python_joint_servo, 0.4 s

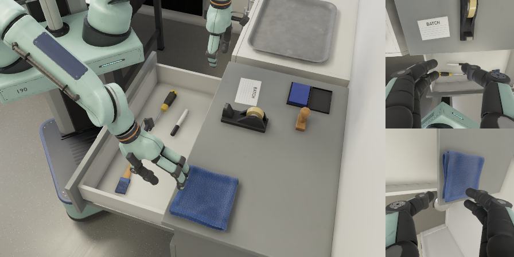R joints -24 55 -1 81 -21 30 -21, 723 112 246, 33 33 -88, 63 62 47, 71, tips 0 -48 177, 15 46 178, -15 46 178. L joints 24 4 7 118 -42 62 115, 431 416 342, 0 0 -100, 71 -70 0, 52, tips 0 38 176, 15 -37 178, -15 -37 178. Torso joints 497. Camera 1215 -55 1094, -56 28 -78, 44 90 0
right.servo_j([-0.422, 0.961, -0.021, 1.422, -0.372, 0.529, -0.369])
right.gripper.move(0.071)
right.move_thumb(0.000, -0.048, 0.177)
right.move_index(0.015, 0.046, 0.178)
right.move_middle(-0.015, 0.046, 0.178)
left.servo_j([0.427, 0.078, 0.127, 2.068, -0.725, 1.090, 2.012])
left.gripper.move(0.052)
left.move_thumb(0.000, 0.038, 0.176)
left.move_index(0.015, -0.037, 0.178)
left.move_middle(-0.015, -0.037, 0.178)
torso.move(0.497)

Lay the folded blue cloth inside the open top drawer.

right.servo_j([-0.421, 0.968, -0.023, 1.423, -0.370, 0.515, -0.365])
right.move_thumb(0.000, -0.047, 0.177)
left.servo_j([0.428, 0.078, 0.127, 2.067, -0.724, 1.092, 2.011])
left.gripper.move(0.053)
left.move_thumb(0.000, 0.039, 0.176)
